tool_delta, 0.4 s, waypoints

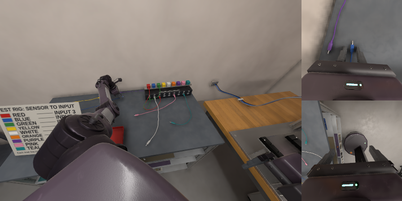R 300 345 13, 0 100 0, 24 0 -97, 110. L -273 625 673, 31 94 15, 41 0 -91, 30. Base. Head 42 45. Camera 1463, 0 71 70, 100 0 0

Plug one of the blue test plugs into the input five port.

R500500500500500500500 L499500502500500499500 B500500500
